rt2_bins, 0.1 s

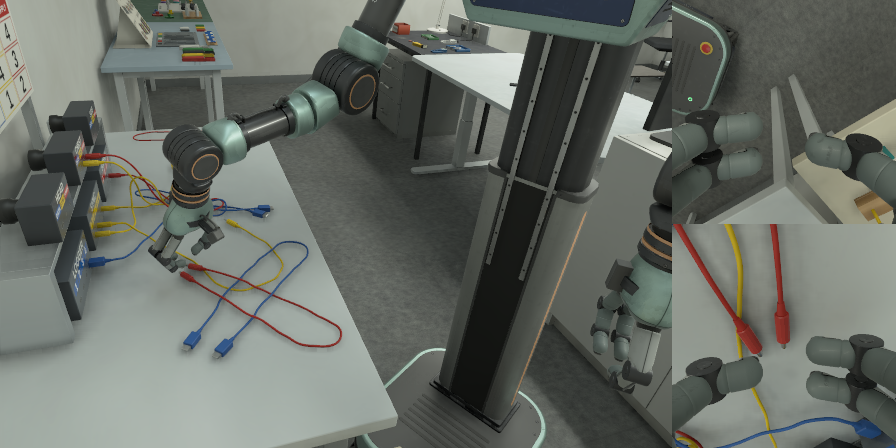R 516 -380 55, 3 -26 -97, 99 11 0, 24, tips 0 -21 130, 12 20 130, -12 20 131. L 352 273 171, 8 -1 -100, 92 39 7, 24, tips 0 21 129, 12 -20 131, -12 -20 130. Base. Camera 848 282 580, -63 -56 -53, -69 73 5

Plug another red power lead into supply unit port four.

0 128 128 118 128 128 128 214 128 131 127 128 126 127 128 126 127 128 128 128 128 128 128 207 128 128 128 128 128 128 128 128 128 128 128 128
